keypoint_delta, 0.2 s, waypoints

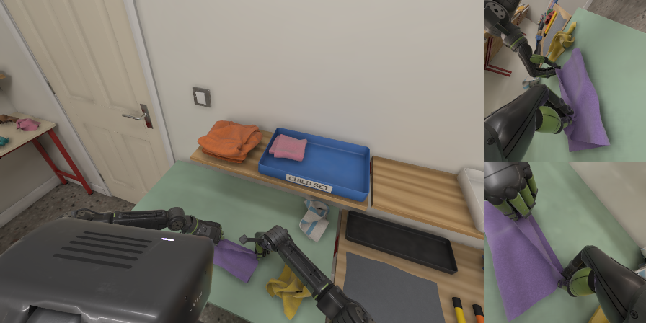R 62 896 448, -11 96 -25, -10 24 96, 0, tips 14 36 125, 17 51 125, 4 47 125, -13 47 122, -28 49 109. L -111 888 500, 12 95 29, -97 5 25, 0, tips 14 -39 125, 24 -51 126, 3 -52 126, -13 -47 122, -28 -49 109. Base. Camera 923, 0 67 75, 100 0 0

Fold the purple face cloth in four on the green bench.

R502495503t502509496i503498499m500506500r500508500l499508501 L499499506500500501500500501t503494496i497500499m501495499r500491501l499489501 B500500500
